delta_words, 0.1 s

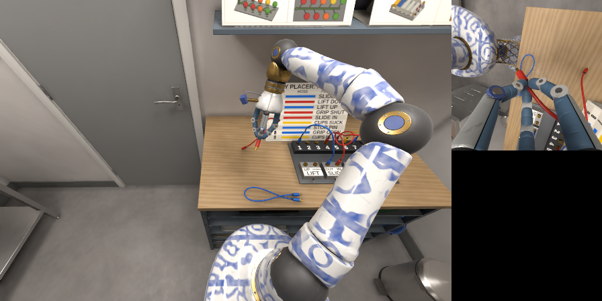R 122 450 449, -16 93 -33, 31 37 88, 4, tips 0 -7 148, 10 6 148, -10 6 148. Base. Head 0 50. Camera 737, 0 77 64, 100 0 0

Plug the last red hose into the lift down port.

R right 17 up 13 near 6 tipaway 1 ccw 10 tipright 1 close 3t500496498i497497499m503497498
